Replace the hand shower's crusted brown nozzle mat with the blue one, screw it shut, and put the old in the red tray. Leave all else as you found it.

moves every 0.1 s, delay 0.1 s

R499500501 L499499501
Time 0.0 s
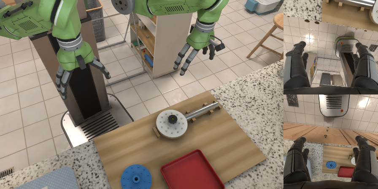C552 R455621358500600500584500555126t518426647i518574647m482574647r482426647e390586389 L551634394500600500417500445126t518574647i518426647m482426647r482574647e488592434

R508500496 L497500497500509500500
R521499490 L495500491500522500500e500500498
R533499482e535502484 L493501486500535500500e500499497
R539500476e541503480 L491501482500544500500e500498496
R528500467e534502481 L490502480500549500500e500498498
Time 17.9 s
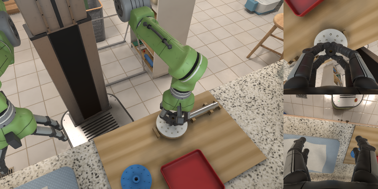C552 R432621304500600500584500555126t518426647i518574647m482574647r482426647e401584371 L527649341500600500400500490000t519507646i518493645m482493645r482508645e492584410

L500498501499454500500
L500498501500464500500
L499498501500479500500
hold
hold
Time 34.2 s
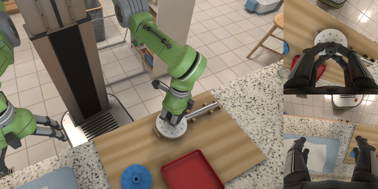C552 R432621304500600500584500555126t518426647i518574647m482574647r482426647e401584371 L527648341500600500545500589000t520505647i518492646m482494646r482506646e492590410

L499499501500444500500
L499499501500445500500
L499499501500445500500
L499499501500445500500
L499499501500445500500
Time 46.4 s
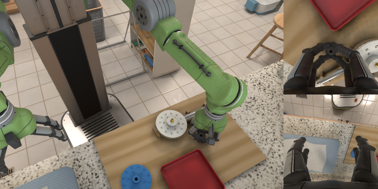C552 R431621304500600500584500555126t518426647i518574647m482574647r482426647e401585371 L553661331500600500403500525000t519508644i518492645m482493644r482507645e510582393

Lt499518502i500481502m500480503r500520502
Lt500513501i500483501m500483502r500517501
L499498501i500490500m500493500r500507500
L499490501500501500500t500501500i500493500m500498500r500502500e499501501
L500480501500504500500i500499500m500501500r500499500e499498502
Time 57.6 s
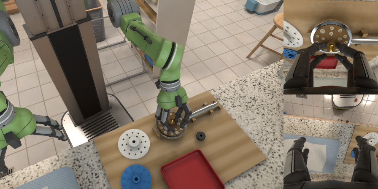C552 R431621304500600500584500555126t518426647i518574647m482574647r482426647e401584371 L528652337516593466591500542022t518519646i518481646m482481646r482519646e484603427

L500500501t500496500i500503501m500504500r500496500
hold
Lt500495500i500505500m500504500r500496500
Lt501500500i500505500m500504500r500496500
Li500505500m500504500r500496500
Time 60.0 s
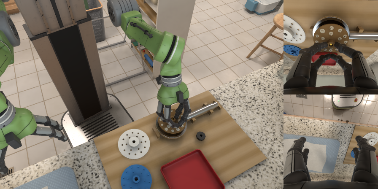C552 R431621304500600500584500555126t518426647i518574647m482574647r482426647e401584371 L529644337516593466591500542014t519516646i518485646m482495646r482506646e484600426

L505478476500501500500t500490496i500514494m500513493r500487494
L509488463t500492497i500510496m500509495r500491496
L511495455500501500500i500511496m500511495r500489495
L512499452500501500500t500490496i500514495m500513494r500487494
L512499452500501500500t500488495i500517493m500516492r500485492
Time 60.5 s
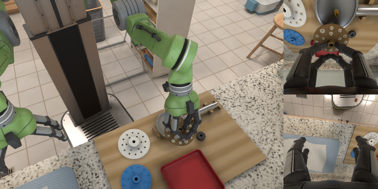C552 R432621304500600500584500555126t518426647i518574647m482574647r482426647e401584371 L533639317515593466591500541014t519515646i518485646m482495646r482506646e492594408

L511499453499501500500t500486494i500519491m500518490r500482490
L511501454499501500500t500485493i500521490m500520489r500480489
L510506457499501500500t500483492i500523489m500522487r500478488
L509512462499501499500
L506519477499501499500
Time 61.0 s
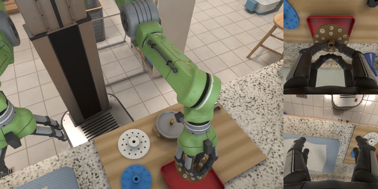C552 R431621304500600500584500555126t518426647i518574647m482574647r482426647e401584371 L539642293514593467592500539013t519515646i518486646m482495645r482506645e500583386

L502522491
L500516500
hold
Lt500487494i500520491m500518490r500482490
Lt500492497i500512495m500511494r500489495
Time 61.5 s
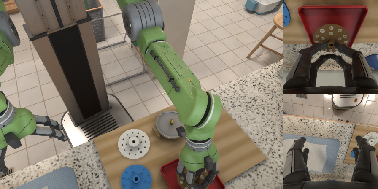C552 R431621305500600500584500555126t518426647i518574647m482574647r482426647e401584371 L539648291515593466592500539013t519515646i518486646m482495646r482506645e501583384

L500502502t500493498i500510496m500509496r500491496
L501512503
L502522504
L501522503
L500516502t499490496i500513495m500512494r500489495
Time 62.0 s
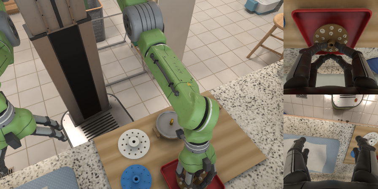C552 R431622304500600500584500555126t518426647i518574647m482574647r482426647e401584371 L540655291514593466592500539015t519516647i518485646m482494646r482506645e501584383

L499508502t499489495i500515494m500515493r500486493
L499502502t500492497i500510497m500510496r500491496
Li500510496
hold
Lt500494498i500509497m500509496r500492497
Lt500498499i500503499m500503499r500497499
Lt500501500i500499500m500499500r500501500
Lt500501500
Lt500502500i500498500m500498500r500502500
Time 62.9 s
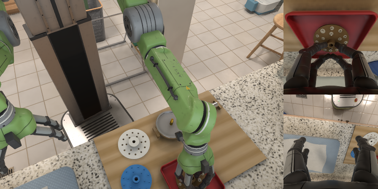C552 R431621304500600500584500555126t518426647i518574647m482574647r482426647e401584371 L540657292515593466592500539017t518517647i518484646m482493646r482508646e501585383

L500499501t500503500i500497500m500498500r500502500
L500497501t500506500i500494500m500493500r500507500
L500487501t500512500i500487500m500483500r500516500
L497477501501501500500t500509500i500491500
L483479501503501501500t500503500i500496500
L468487501504500502500t500498500r500505500
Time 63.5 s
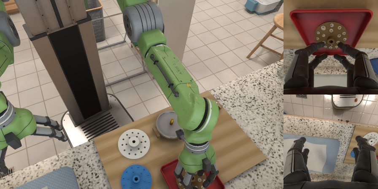C552 R432621304500600500584500555126t518426647i518574647m482574647r482426647e401584371 L539652292514593467592500538039t518528647i518473646m482478646r482521646e500583384

L459494501504500502500
L456498500504501502500m500499500
L456500500505501502500
L456500500505500502500
L456501500504500502500
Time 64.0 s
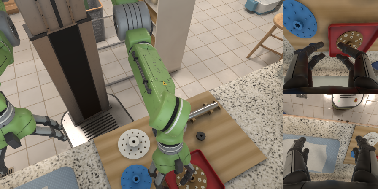C552 R431621304500600500584500555126t518426647i518574647m482574647r482426647e401584371 L517650292511596474593499537035t518525647i518474646m482475647r482524646e490583383

L457501501504501502500r500501500
L463500501504501502500
L470499501503500502500
L482500501502500502500
hold
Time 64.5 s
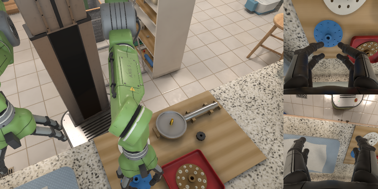C552 R431621304500600500584500555126t518426647i518574647m482574647r482426647e401584371 L498650292508598480593500537035t518525647i518474646m482475647r482525646e483581381

L500499501
hold
hold
hold
L501510501t500495500i500504500m500504500r500496500
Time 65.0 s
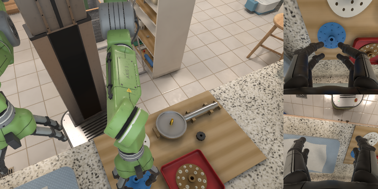C552 R431622304500600500584500555126t518426647i518574647m482574647r482426647e401584371 L497650292507598481593500537035t518525647i518474646m482475647r482525646e483581380

L501521500500501500500
L501523500i500504500m500504500
L501516500t500498499i500503499m500504499r500497499
L501508502t500493498i500510497m500510497r500490497
L500502502t500499500i500501500m500501500r500499500
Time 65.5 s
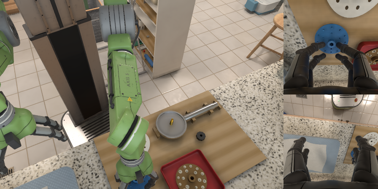C552 R431622304500600500584500555126t518426647i518574647m482574647r482426647e401584371 L497659291507598481593500536025t518520646i518479646m482480646r482521646e484582378

Lt500496499i500505499m500505499r500495499
Lt500504502i500496502m500495502r500504502
hold
Lt500505501
Lt500502501i500503501m500504501r500496501
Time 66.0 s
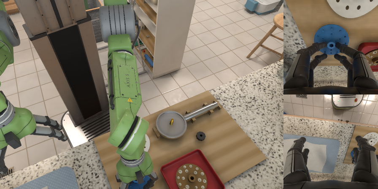C552 R431621304500600500584500555126t518426647i518574647m482574647r482426647e401584371 L497659291507598481593500536022t518519646i518481646m482481647r482519646e484582378

Lt500501500m500505500
L501500502i500504500m500506500
Li500505500m500506500r500494500
Li500505500m500506500r500494500
Li500505500m500506500r500494500
